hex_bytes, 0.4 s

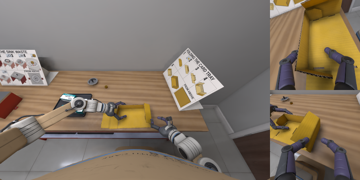R 130 572 217, -36 59 73, 93 15 34, 33, tips 0 -25 146, 0 25 147. L -72 625 299, 77 62 17, 3 23 -97, 58, tips 0 35 144, 0 -39 147. Base. Head 0 52. Camera 648, 0 78 62, 100 0 0

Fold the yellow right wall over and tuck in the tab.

70271A8E16F685DA2EB2480080D7F88008008007FB7FE7FC800800800877800800800800800800800800800800800
